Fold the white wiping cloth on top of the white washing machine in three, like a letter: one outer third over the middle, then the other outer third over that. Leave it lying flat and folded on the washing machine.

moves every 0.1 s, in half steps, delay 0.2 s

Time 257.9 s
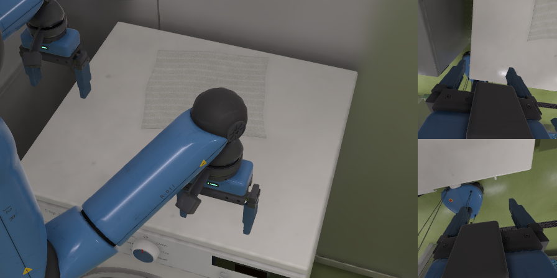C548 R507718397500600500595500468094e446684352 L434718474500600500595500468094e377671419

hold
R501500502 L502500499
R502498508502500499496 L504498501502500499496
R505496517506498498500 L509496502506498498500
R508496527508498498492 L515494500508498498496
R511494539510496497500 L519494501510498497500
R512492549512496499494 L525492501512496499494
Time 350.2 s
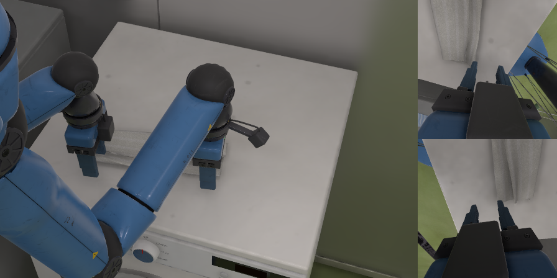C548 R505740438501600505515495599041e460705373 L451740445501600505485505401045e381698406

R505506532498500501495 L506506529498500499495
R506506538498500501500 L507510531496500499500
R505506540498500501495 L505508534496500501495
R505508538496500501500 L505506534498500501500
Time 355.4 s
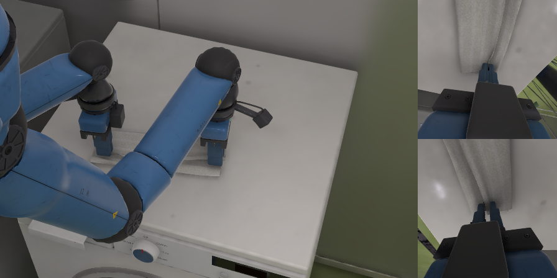C548 R508748455500600500515500599015e467698387 L453749460499600500485500401002e387692415

L499498498
R499500498500500500497
hold
R500498500500500500497 L500500500
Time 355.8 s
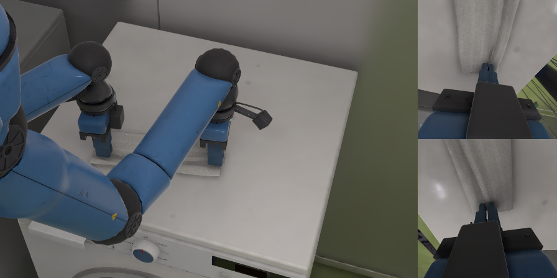C548 R508748454500600500515500599009e467699386 L453748459499600500485500401002e387692415

hold
hold
hold
R500494500
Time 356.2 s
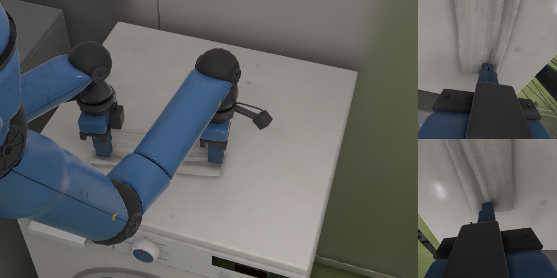C548 R508748454500600500515500599000e467699386 L453749459499600500485499401002e387692415

R500488500500500500523
R501486504
R503488510
R502492514
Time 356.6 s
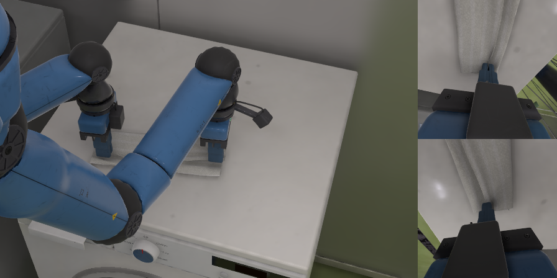C548 R508747454500600500515500599000e467699387 L453749459499600500485499401002e387692415

R500496515
hold
hold
hold
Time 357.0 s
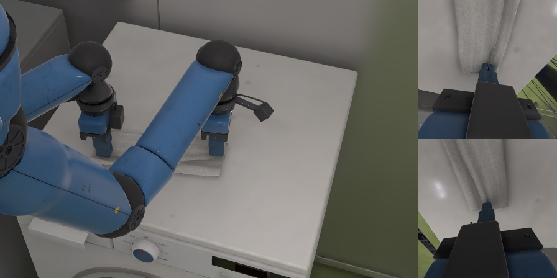C548 R509745457500600500515500599000e468697389 L453749459499600500485499401002e387692415

hold
hold
hold
R498500492502500499505
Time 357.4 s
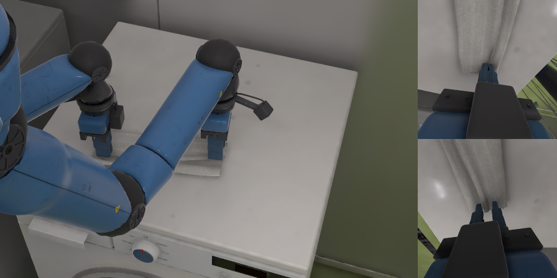C548 R509745457500600500515500599023e468697389 L453749459499600500485499401002e387692415

R496500485504500499500
R494500479506500498497
R494502479508500500500
R495506483508500500500
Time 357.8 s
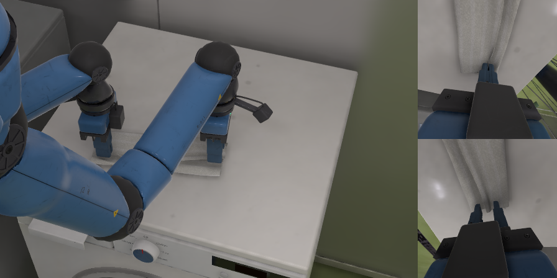C548 R508745455500600501515499599028e467699387 L453749459499600500485499401002e387692415

R497510488506500498507
R500512492
R501512496
R499512498
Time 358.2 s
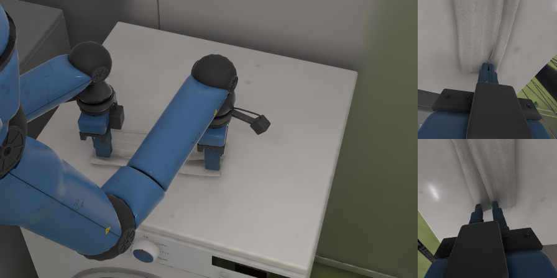C548 R507747452501600507515493599025e464701381 L453748459499600500485499401002e387692415

R499510498
R499506498
R500504500
hold
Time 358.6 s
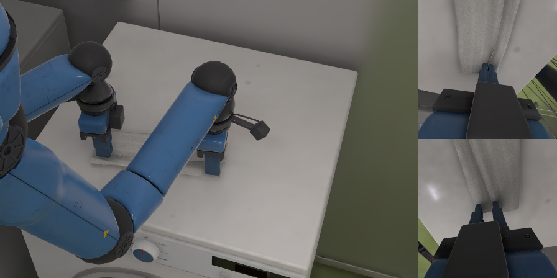C548 R507749451501600507515493599025e464702380 L453749459499600500485499401002e387692415

hold
hold
R500502500500500500495
hold
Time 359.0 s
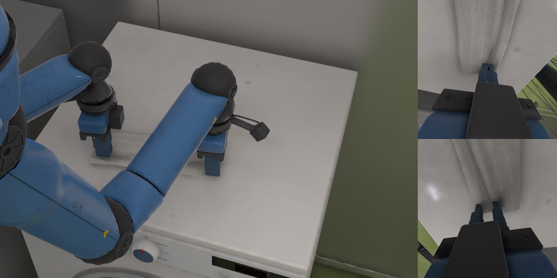C548 R507750451501600507515493599025e464702380 L453749459499600500485500401002e387692415

hold
hold
hold
hold
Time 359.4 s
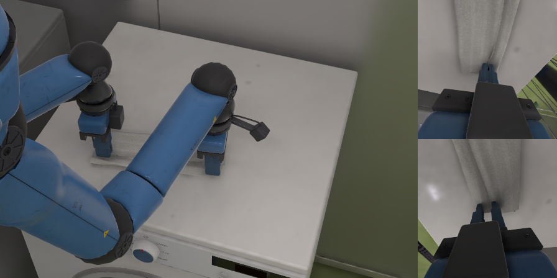C548 R507750451501600507515493599020e464702380 L453749459499600500485500401002e387692415

R499500498500500500496
hold
R499500498500500500495
R499500496
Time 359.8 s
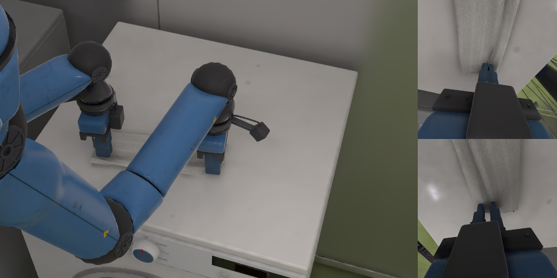C548 R507750451501600507515493599016e464702380 L453749459499600500485499401002e387692415

hold
R498502494
R500502494
hold
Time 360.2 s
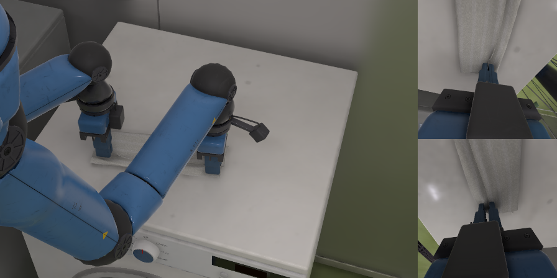C548 R507750450501600507515493599011e463702379 L453749459499600500485499401002e387692415

R500500500500500500505
R500500500
hold
hold
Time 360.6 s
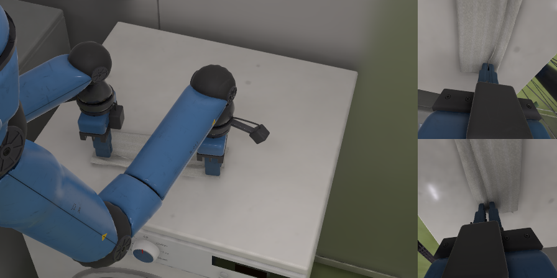C548 R507750450501600507515493599011e463702379 L453749459499600500485499401002e387692415

R500502500500500500495
hold
hold
R500500500501500502515
